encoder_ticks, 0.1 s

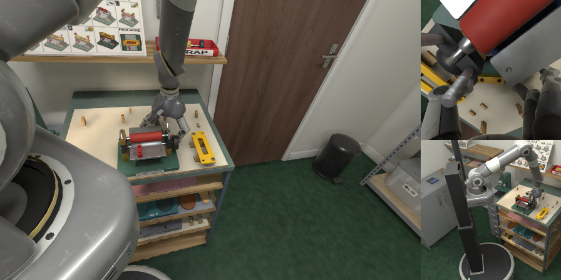R joints -3 59 19 101 -46 31 -54, 565 161 846, 0 0 -100, -5 100 0, 50, tips 0 -38 176, 30 106 171, 0 35 178, -30 106 171. Torso joints 910. Base. Camera 65 -191 1374, 70 26 -66, 45 -88 13
2018,2722,2260,3194,1528,2398,1438,50,0,-38,176,30,106,171,0,35,178,-30,106,171,910,0,0,2048

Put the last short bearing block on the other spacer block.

2026,2693,2270,3211,1535,2413,1433,35,0,-22,172,30,98,175,0,12,171,-30,98,175,910,0,0,2048
